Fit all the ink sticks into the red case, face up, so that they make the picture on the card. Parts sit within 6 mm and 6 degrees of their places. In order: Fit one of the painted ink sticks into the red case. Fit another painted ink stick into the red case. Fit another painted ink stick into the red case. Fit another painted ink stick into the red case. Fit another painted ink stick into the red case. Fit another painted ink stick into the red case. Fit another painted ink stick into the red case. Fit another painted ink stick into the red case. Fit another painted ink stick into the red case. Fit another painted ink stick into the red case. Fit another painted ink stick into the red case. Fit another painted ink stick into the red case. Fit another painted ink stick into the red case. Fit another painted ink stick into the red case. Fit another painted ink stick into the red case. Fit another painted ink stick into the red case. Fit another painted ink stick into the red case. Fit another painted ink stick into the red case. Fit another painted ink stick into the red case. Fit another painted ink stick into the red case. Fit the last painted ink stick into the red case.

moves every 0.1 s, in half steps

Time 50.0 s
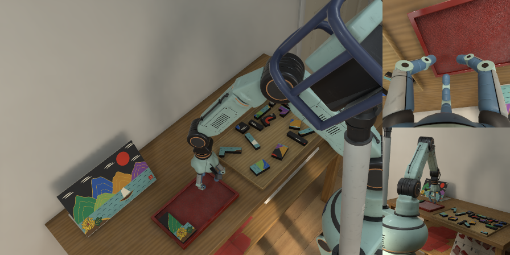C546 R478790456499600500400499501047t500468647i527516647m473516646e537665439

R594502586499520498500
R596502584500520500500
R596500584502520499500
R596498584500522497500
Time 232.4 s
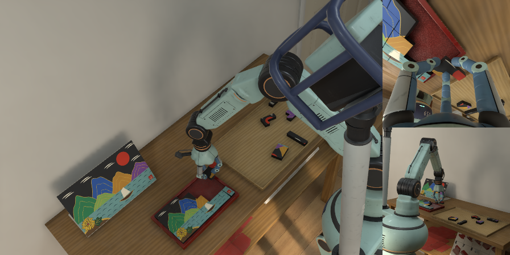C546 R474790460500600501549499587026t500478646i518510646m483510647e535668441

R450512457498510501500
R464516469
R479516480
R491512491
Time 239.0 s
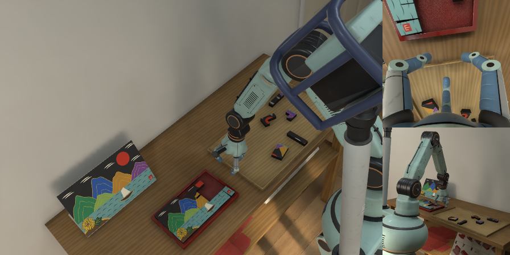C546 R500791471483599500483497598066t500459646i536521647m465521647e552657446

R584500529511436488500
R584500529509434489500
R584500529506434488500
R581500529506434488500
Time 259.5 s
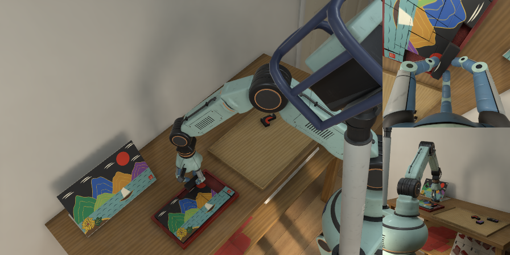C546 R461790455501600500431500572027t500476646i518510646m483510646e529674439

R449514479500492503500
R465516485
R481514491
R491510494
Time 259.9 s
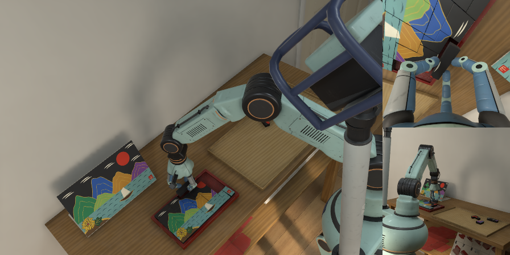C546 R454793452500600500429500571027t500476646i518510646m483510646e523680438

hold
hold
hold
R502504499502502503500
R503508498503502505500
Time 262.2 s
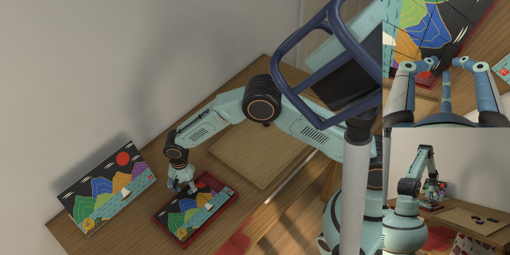C546 R454796451497600502431496572030t500474646i519511646m482511647e523680436

Rt500492500
Rt500493500i506503501
hold
hold
hold
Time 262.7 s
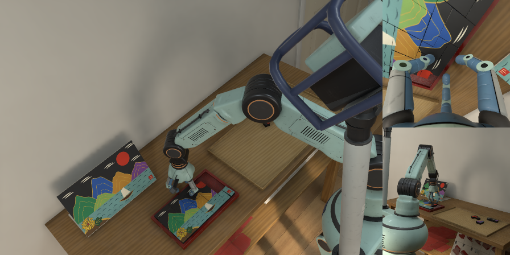C546 R454796451497600502431496572048t500465646i526515647m474515647e523680436

hold
R502488503t500490500i508504500m492504500
R510476508t500489500
R536474526502498499500t500496500
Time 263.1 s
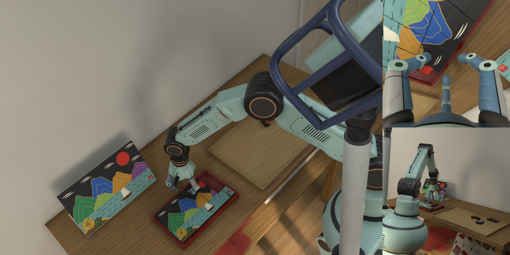C546 R455793452497600502430496572063t500457646i532518647m468519647e525678437

R562480547500494497500t500502500
R583490566499484498500i501501500
R595500580499476498500t500503500
R601502581500472497500
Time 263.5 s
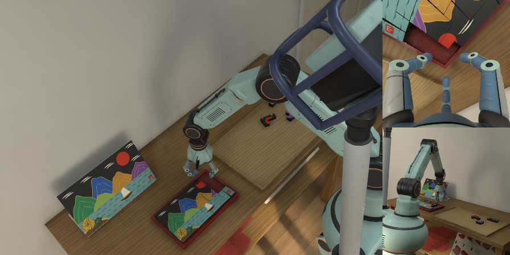C546 R474791467497600502421497562063t500460646i534519647m466519647e534670443

R604502579500468497500
R604498579500468497500
R603496582500468497500
R602498580500468497500
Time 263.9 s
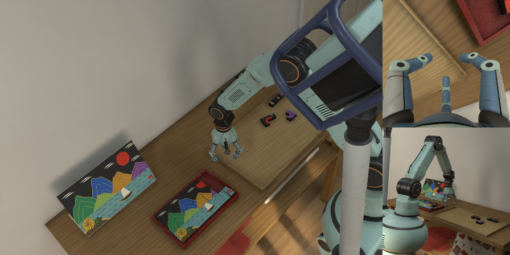C546 R496791485498600501409497541062t500461646i534519647m466519647e545664452

R601500578500468497500
R599500579500468497500
R601502581500468497500
R602502583500468497500
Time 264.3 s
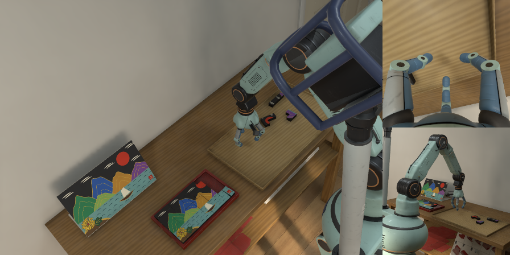C546 R516791500498600500402498521062t500461646i534519647m466519647e555662460

R603500584500468497500
R602500583500470497500
R600500584500468497500
R597500579502468499500
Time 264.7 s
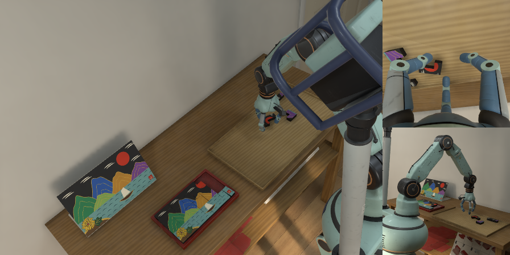C546 R541791521499600499400499494062t500461646i534519647m466519647e565662468

R595502573502472499500
R585502565500478497500
R569506557500484497500
R553514544
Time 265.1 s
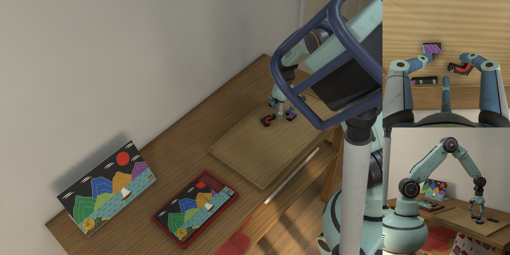C546 R558792534499600499402499479062t500461646i534519647m466519647e573666476

R541520530502496499500
R525520519
R515514511
R505508504
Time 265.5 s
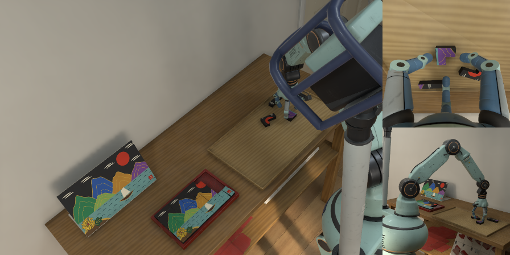C546 R563796538500600500403499478062t500461646i534519647m466519647e576669480

hold
hold
R500500500
R500502500
R500512500
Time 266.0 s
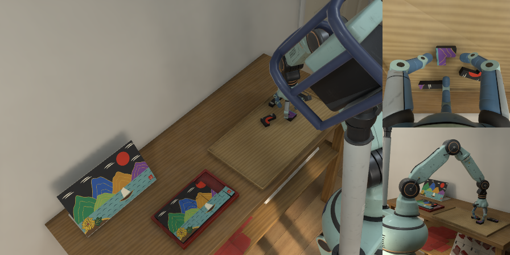C546 R563796538500600500403500478062t500461646i534519647m466519647e575669481

R500522500
R500522500
R499518498
R497512500
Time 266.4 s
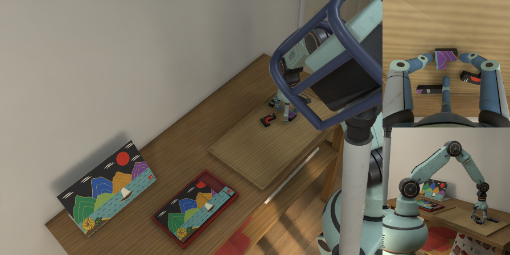C546 R563800538500600500403500478062t500461646i534519647m466519647e575672483

R498506501
hold
hold
Rt500506500i495497500m506497500
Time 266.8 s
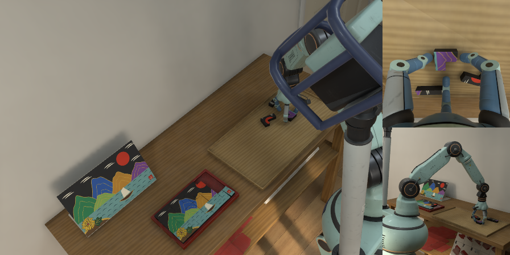C546 R563801538500600500403500478062t500461646i534519647m466519647e575672483

Rt500512500i489494500m511494500
hold
Rt500503499i495497498m505497498
Rt500501499i497496498
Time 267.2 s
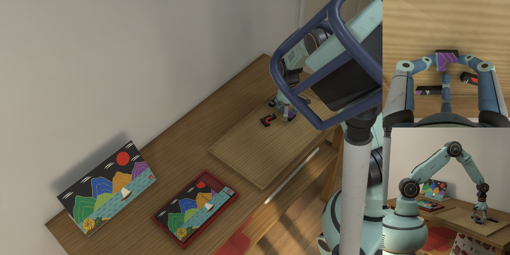C546 R563801538500600500403500478045t500469647i527517648m476514647e575672483

hold
Ri499496499
Rt500503499i499497499
R500498500
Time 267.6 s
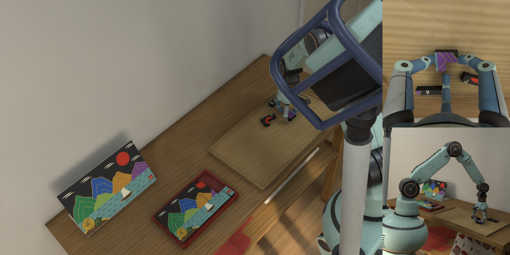C546 R563801538500600500403500478046t500467647i528517646m475514645e575672483

R500488500
R497474500
R486454488500504500500
R471444472500508500500
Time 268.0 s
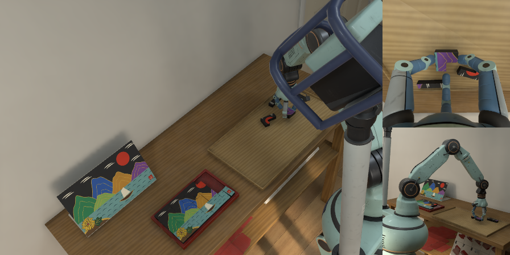C546 R561796537500600500402500479046t500468646i528517646m475514645e575669480

R448456446500524500500
R426476425500540500500
R414492416497550500500
R410498414497554500500
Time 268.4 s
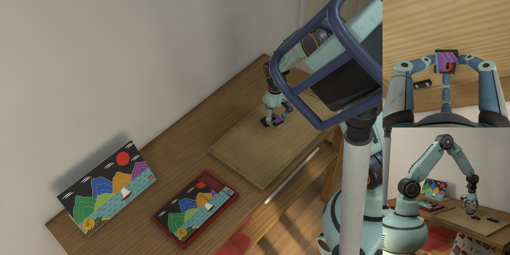C546 R545789520500600500401500510046t500468646i528517646m475514645e569661469

R410500414498554501500
R409500412498554501500
R409502412498554501500
R409506412500554500500
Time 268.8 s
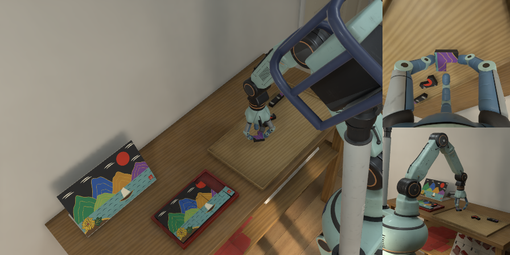C546 R525789501500600500413500549046t500468646i528517646m475514645e561659460

R411504411498556501500
R415502410500554503500
R413502410500554503500
R411502411498554501500
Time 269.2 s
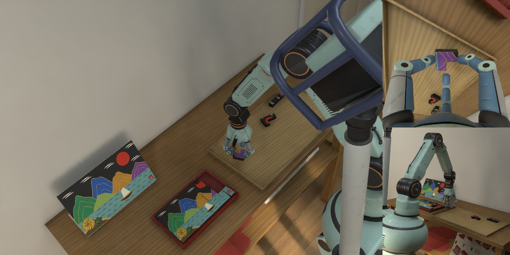C546 R506790481500600501440499580046t500468646i528517646m475514645e552659451

R412500413498554501500
R417496419498550501500
R426500429498538501500i498496499
R437506441498526501500
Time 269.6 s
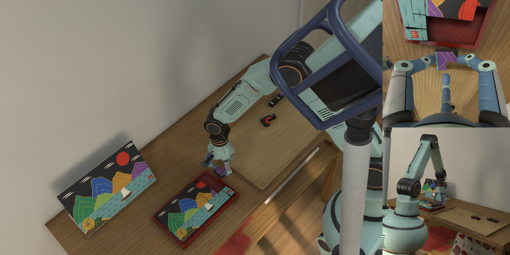C546 R489790464500600501469499595046t500468646i528516646m475514645e543661444

R450512457498516501500
R464516466
R479516480
R488514489
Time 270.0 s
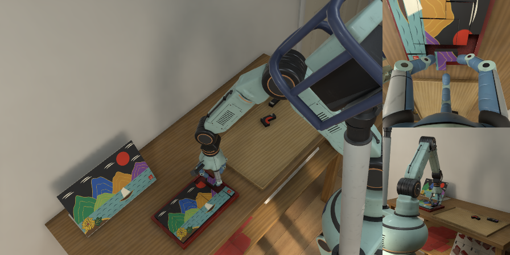C546 R482793458500600500474500597047t500468646i528516646m475514645e538665441

R495508496
R499504498
hold
hold
R504502499500504500500
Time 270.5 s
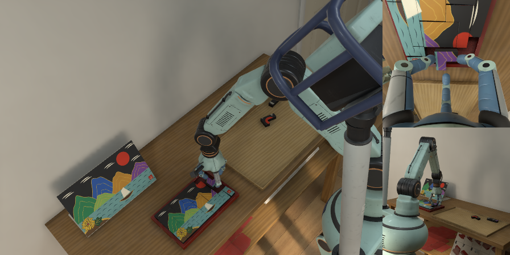C546 R482794457500600500474500596047t500468646i528516646m475514645e537666441

R507504500499508498500
R504506499
R502510499
R502512499
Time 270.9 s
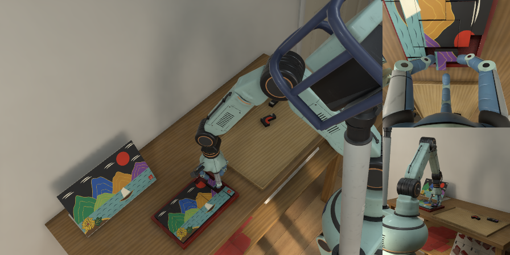C546 R483795457501600499477501597047t500468646i528516646m475514645e536667441

R501512502
R500506500
R496502498
R498506497
